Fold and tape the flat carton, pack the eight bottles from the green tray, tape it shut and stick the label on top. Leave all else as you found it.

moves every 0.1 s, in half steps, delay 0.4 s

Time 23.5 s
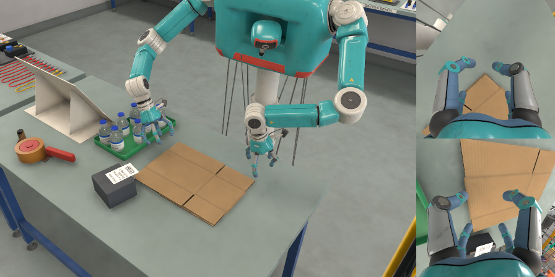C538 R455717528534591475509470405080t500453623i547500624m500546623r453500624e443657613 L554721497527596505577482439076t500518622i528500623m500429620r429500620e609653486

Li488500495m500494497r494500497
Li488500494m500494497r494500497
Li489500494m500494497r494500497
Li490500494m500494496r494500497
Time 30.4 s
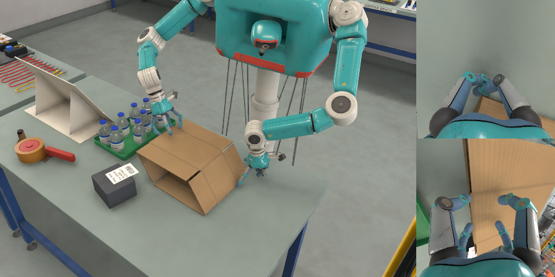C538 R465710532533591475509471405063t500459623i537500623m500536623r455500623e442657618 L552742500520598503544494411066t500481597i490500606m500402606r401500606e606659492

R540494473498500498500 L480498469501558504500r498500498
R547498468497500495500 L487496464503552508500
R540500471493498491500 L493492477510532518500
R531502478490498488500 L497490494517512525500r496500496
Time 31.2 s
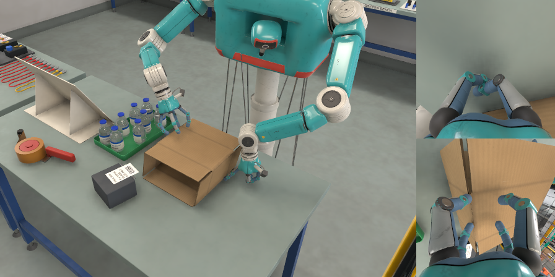C538 R474704525537589473508468406062t500460623i537500623m500536623r456500623e444658612 L541743491508600496471498404066t500481597i490500606m500402606r406500611e600654489

R516508490493500491500t500501500i501500500m500501500r502500500 L493494507513502520500
R513506492493500493500t500494500i508500500m500509500r494500500 L493494507510502516500
R513506494i506500500r495500500 L497496504505500509500r495500495
R511506495t500495500r495500500 Lr497500496
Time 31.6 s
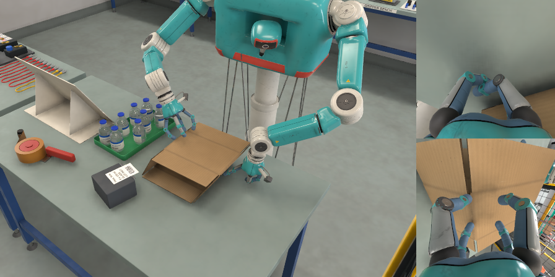C538 R479706521545583467505460408062t500460623i537500623m500536623r459500623e447661611 L540742492489599510470506405066t500481597i490500606m500402606r408500613e610655487

R508506497t500496500 Lr498500497
R504502501 Lr497500497
R495496507502502500500 L502496500498500498500r491500494
R486492514503502505500 L504496499495500493500r491500493
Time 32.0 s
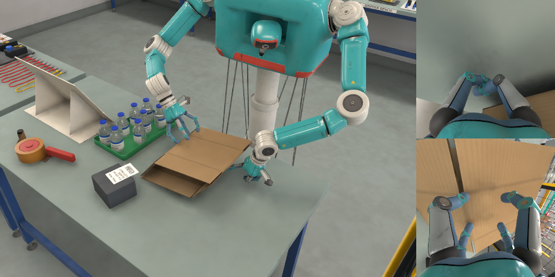C538 R482707519549579463503456410075t500455623i544500623m500544623r455500623e449664611 L538741493478596517469510405066t500481597i490500606m500402606r407500612e614656488

R477486519507500509500 L508500497486500482500r491500492
R475482521510500514500 L509502495478500471500r493500493
R470484524512500518500 L509502495474500466500r495500495
R468486526512500518500t500501500 L506502499475498464500r495500495
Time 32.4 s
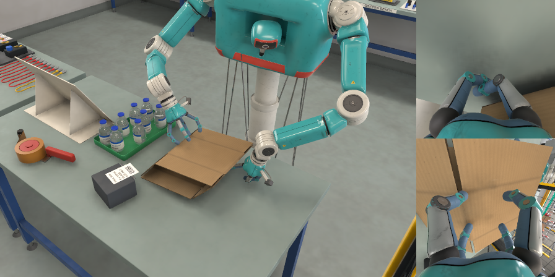C538 R483708519549579464503457410081t500452623i546500623m500546623r454500623e449664611 L538741493479596517469510405066t500481597i490500606m500402606r409500612e613656488

R466492528512500514500 L507506511482486471500
R464494529509500509500t500502500 L507504523489476480500
R464494529503500505500 L511502522493474489500r498500498e482504510
R464496529r500500501 L512498516497476494500
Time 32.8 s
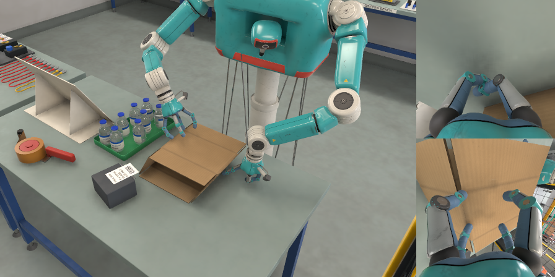C538 R477705523541586469507463407082t500451623i546500623m500546623r453500623e445660612 L540742492498600503470502405066t500481597i490500606m500402606r403500607e605655488

R464498529r501500500 L513496508500482498500r499500499
R464498529r501500500 L518496501502488500500
R466498526 L521496495500490500500r501500500
R475498521 L519498497500492498500
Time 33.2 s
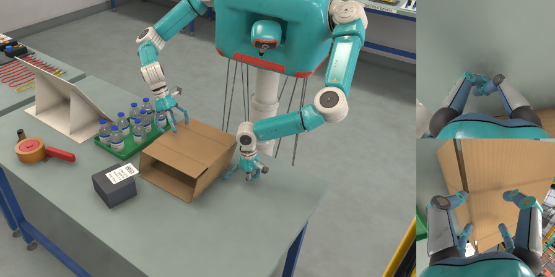C538 R470704529534591474509470405080t500452623i546500623m500546623r453500623e441656615 L542743494514599494482497402066t500481597i490500606m500402606r402500606e598656491

R486498512 L510498499500496498500r500500499
R495498503 Lr497500497
hold
hold
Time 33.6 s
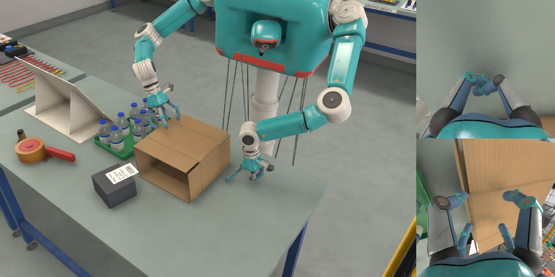C538 R461704535534591474509470405080t500453623i546500623m500546623r453500623e439654622 L546743495516599495495496400066t500481597i490500606m500402606r401500606e600656490

R482454516 L508474497t500511511i514500510m500523515r523500515
R464412529500498502500 L515452496498500502500t500539525i536500518m500538517r539500518
R464402529499494506500 L513454510491500507500t500544523i534500515
R477412523497486510500 L510470530484500512500t500535515m500520504r521500504
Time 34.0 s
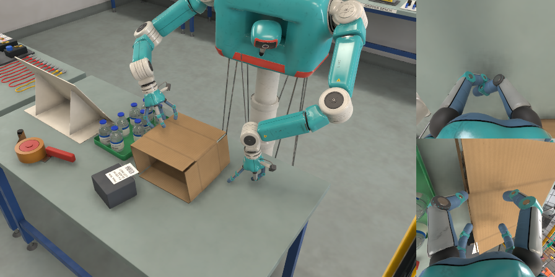C538 R459704537534591475509470405080t500453623i546500623m500546623r453500623e439653623 L547743495517598496497496400066t500481597i490500606m500402606r401500606e601656490

R486414512494472517500 L510480542480500515500m500513501r514500501
R497418504490458527500 L510484546478500515500m500512500r512500500
R508420497489442537500 L509486548478500515500m500512500r512500500
R515422492490432543500 L507486548477500517500m500511500r512500500
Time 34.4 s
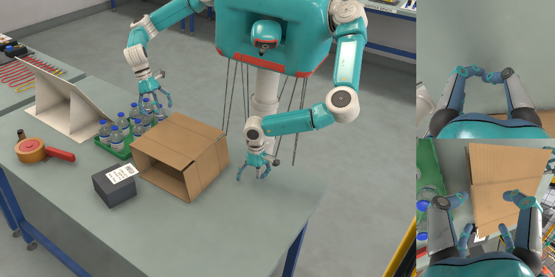C538 R453690541532591475511470405080t500453623i546500623m500546623r453500623e434646627 L549736495515599493497493400064t500510619i517500621m500433623r433500623e606653487

R518426488494430544500 L507488549475500519500m500512500r512500500
R518434488498436540500 L505488551475500519500m500512500r512500500
R513460494501460524500 L500488546477500519500m500512500r512500500
L494490544475502519500m500512500r512500500
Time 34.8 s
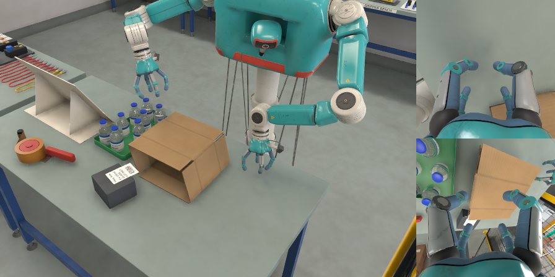C538 R451675543524594476538469413080t500453623i546500623m500546623r453500623e429635625 L551733503505598479498479402067t500526623i526500623m500446623r447500623e610654487

L486492540475502519500m500509500
R500498502 L477494537477500519500t500491498i487500496m500512497r511500497
L470496530477500519500t500500501i500500501m500503500r503500500
L462498527475502521500t500495498i493500497m500510497r509500497
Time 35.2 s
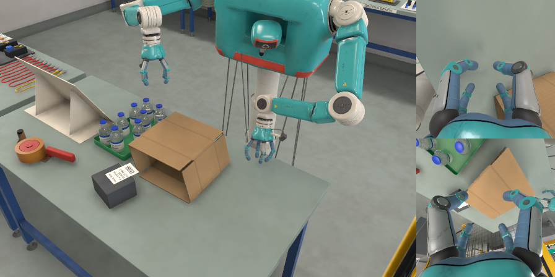C538 R454660540504598480583486445080t500453623i546500623m500546623r453500623e427627616 L551730514490591460503460408052t500527623i527500623m500462623r462500623e610660492

L454500524475502521500t500504501i506500501m500500501r500500501
L450502523475502521500i505500501
L450502523477502521500
L455500520479502519500
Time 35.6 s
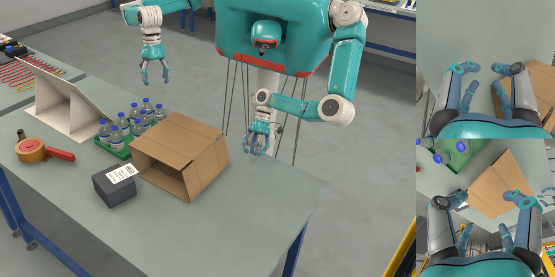C538 R454660540504598480583486446080t500453623i546500623m500546623r453500623e427627616 L546729521477580445510445417036t500522622i521500622m500473622r473500622e605666499

L470498512486502512500t500501500
L487498506493500507500
L497498504
L500498502
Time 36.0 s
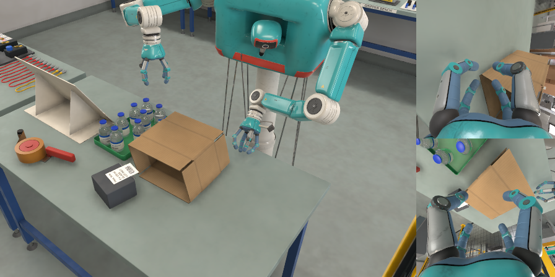C538 R454660540504598480583486446080t500453623i546500623m500546623r453500623e427627616 L535729526464564432518433428039t500526623i526500623m500474623r474500623e596671509

hold
hold
L476500499497498495500
L452500495493496491500
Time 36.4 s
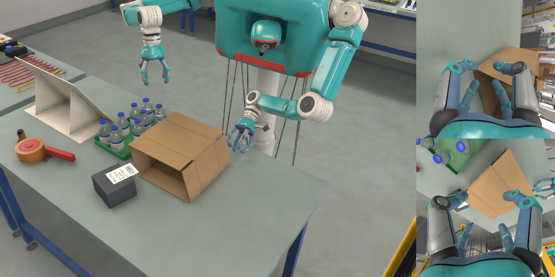C538 R454660540504598480583486446080t500453623i546500623m500546623r453500623e427627616 L531729527460556428523430433040t500527623i526500623m500474623r474500623e593672513

L451498489493498491500
L462498481497498494500
L471498474
L479498475
L488498482
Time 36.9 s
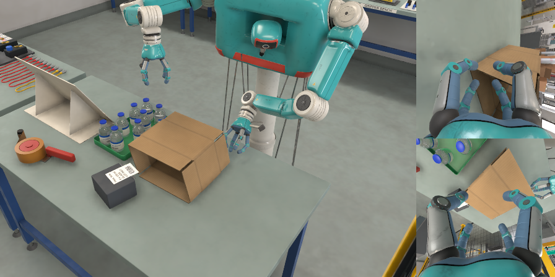C538 R454660540504598480583486446080t500453623i546500623m500546623r453500623e427627616 L527730527462556426522428434040t500527623i526500623m500474623r474500623e589672516

L495498491
hold
hold
hold
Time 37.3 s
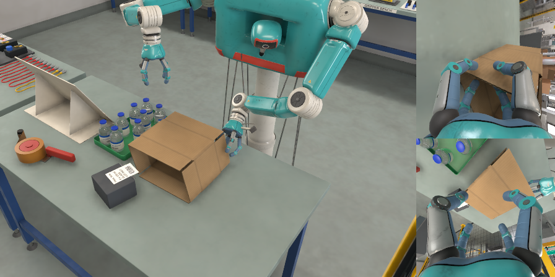C538 R454660540504598480583486446080t500453623i546500623m500546623r453500623e427627616 L519730522465556425520426436040t500527623i526500623m500474623r474500623e585670517

Lt500495500i495500500m500505500r504500500
hold
Lt500495500i495500500m500505500r504500500
Lt500495500i495500500m500505500r504500500
Lt500496500i495500500m500505500r504500500
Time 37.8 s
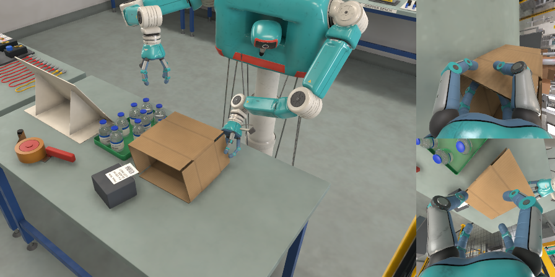C538 R454660540504598480583486446080t500453623i546500623m500546623r453500623e427627616 L518730520465556425520426436040t500527623i526500623m500474623r474500623e585670516

Lt500495500i495500500m500505500r504500500
Lt500495500i495500500m500505500r504500500
Lt500495500i495500500m500505500r504500500
Lt500495500i495500500m500505500r504500500
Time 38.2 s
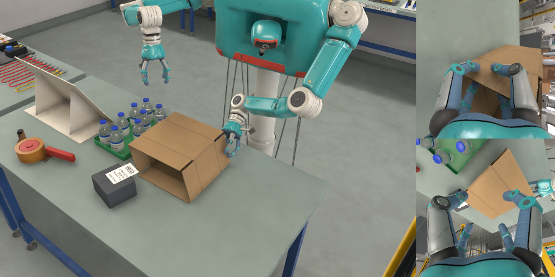C538 R454660540504598480583486446080t500453623i546500623m500546623r453500623e427627616 L518730520465556425520426436030t500521623i522500623m500478623r477500623e585670516

Lt500495500i495500500m500505500r505500500
Lt500495500i495500500m500505500r505500500
Lt500495500i494500500m500506500r505500500
Lt500495500i494500500m500506500r505500500
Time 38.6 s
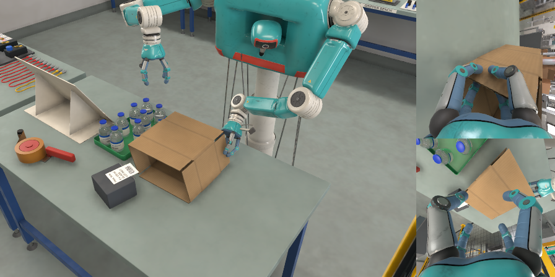C538 R454660540504598480583486446080t500453623i546500623m500546623r453500623e427627616 L518730520465556425520426436017t500514623i515500623m500485623r482500623e585670516

Lt500500499i499500499m500501499r505500500
Lt500487492i481500488m500520487r518500489
Lt500476481i466500471m500535470r532500473
Lt500469472i459500455m500541455r539500457
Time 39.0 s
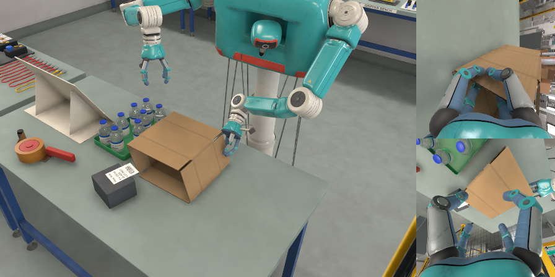C538 R454660540504598480583486446080t500453623i546500623m500546623r453500623e427627616 L518730520465556425520426436007t500509624i510500624m500489624r487500623e585670516

Lt500470473i460500456m500540457r537500460
L500474500503500496500t500471474
L502434500511500491500e496474459
L504412499518500488500
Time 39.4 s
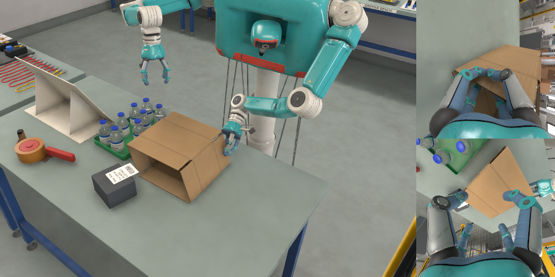C538 R454660540504598480583486446080t500453623i546500623m500546623r453500623e427627616 L518730520465556425520426436002t500507622i508500623m500492623r491500622e585670516

L505414497522500485500
L505420497527498482500
L504416499531496480500
L504410501535492479500
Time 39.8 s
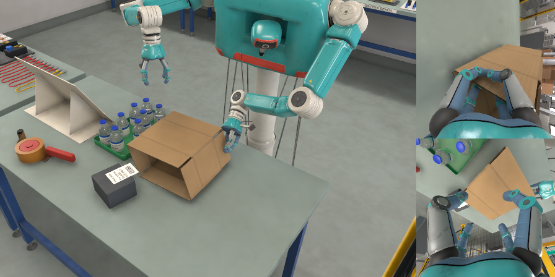C538 R454660540504598480583486446080t500453623i546500623m500546623r453500623e427627616 L518726520467558426518427435000t500506622i508500623m500492623r492500622e584667512

L504412503538486477500e476464481
L499414506540480477500e461446476
L496418512544474478500e454428471
L494426511545468478500e463430473
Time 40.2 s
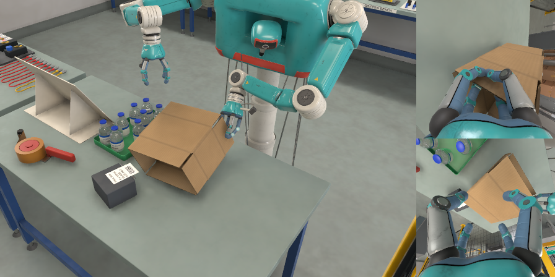C538 R454660540504598480583486446080t500453623i546500623m500546623r453500623e427627616 L519706520478577441509441420000t500506622i508500623m500492623r492500622e584661503

L495432509547464480500e477442479
L497446510549460485500t500472475e491454477
L497458508550456489500e506460471
L497468508549454495500e519466466
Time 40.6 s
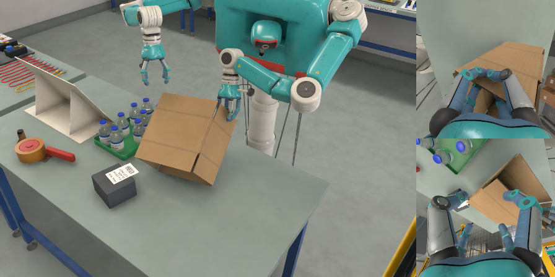C538 R454660540504598480583486446080t500453623i546500623m500546623r453500623e427627616 L520688522500594465513466407000t500506622i508500623m500492623r492500622e577649498

L499480506547454498500e533476464
L501490508544452502500e545498470
L503500510540452506500e553528481
L502506514535452509500
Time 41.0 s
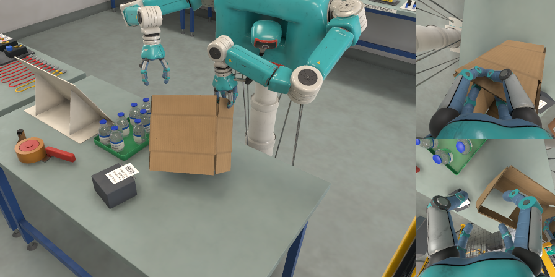C538 R454660540504598480583486446080t500453623i546500623m500546623r453500623e427627616 L519677524516599504539497408000t500506622i508500623m500492623r492500622e574638492

L499510518529452510500
L495510522521454509500
L492510525513456508500
L486510528507458507500
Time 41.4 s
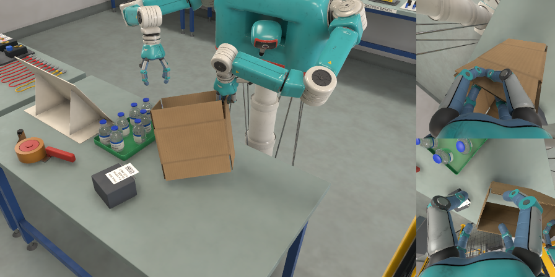C538 R454660540504598480583486446080t500453623i546500623m500546623r453500623e427627616 L518674527507591540569525432000t500506622i508500623m500492623r492500622e583638486

L479506531503462505500
L480504529502468502500
L481504524500472500500
L483506518498476500500
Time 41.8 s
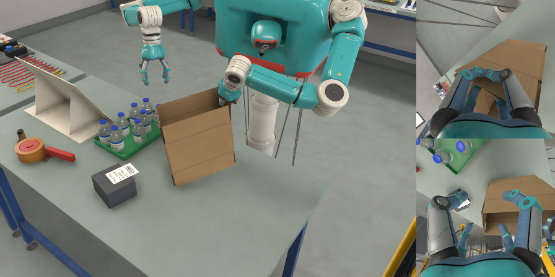C538 R454660540504598480583486446080t500453623i546500623m500546623r453500623e427627616 L517677531488584554584538461000t500506622i508500623m500492623r492500622e593648487

L488504514498482500500t501472476i460500455m501539457
L493508509500488500500t501472476m501539457
L497516504t501472476m501539457
L500520502t501472476m501539457
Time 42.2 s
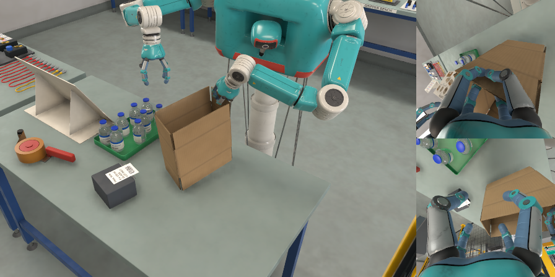C538 R454660540504598480583486446080t500453623i546500623m500546623r453500623e427627616 L512679537470582549591540488000t500506622i508500623m500492623r492500622e595653490

L502516500498500500500t501472476m501539457
L502510500t501472476m501539457
Lt501472476m501539457
Lt501472476m502539457
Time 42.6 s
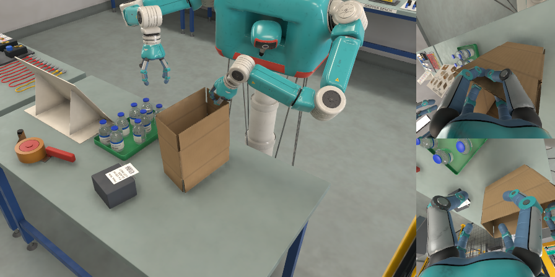C538 R454660540504598480583486446080t500453623i546500623m500546623r453500623e427627616 L510681539465582546591541497000t500506622i508500623m500492623r492500622e594655492

Lt501472476m502539457
L500498502t501472476m502539457
Lt500484490i475500481m501525482r523500484
Lt500499500i499500500m500501500r501500500
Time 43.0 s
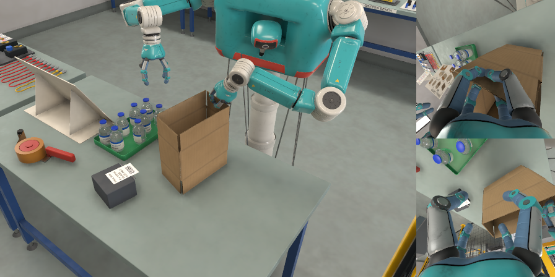C538 R454660540504598480583486446080t500453623i546500623m500546623r453500623e427627616 L510684539465582546591541497000t500506622i508500623m500492623r492500622e595656493

L502496500t500501500i501500500m500499500r499500500
Lt500502500i503500500m500498500r498500500
L502482502t500503499i503500499m500497499r497500499
L499456504t500508499i509500499m500492499r492500499
L500428502t500519499i519500499m500482499r482500499
L500410502t500516500i516500500m500484500r485500500
L502420502t500509501i510500501m500490501r491500501
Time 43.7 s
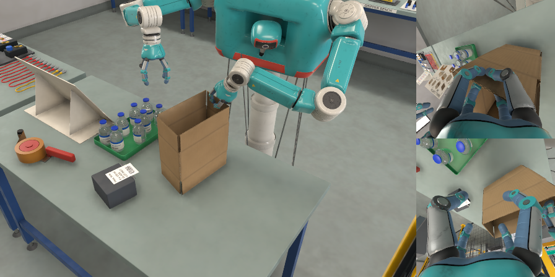C538 R454660540504598480583486446080t500453623i546500623m500546623r453500623e427627616 L510684539465582546591540497006t500509623i510500623m500490624r489500623e595656492

L502452502i503500501
L500480502
L500492502
hold
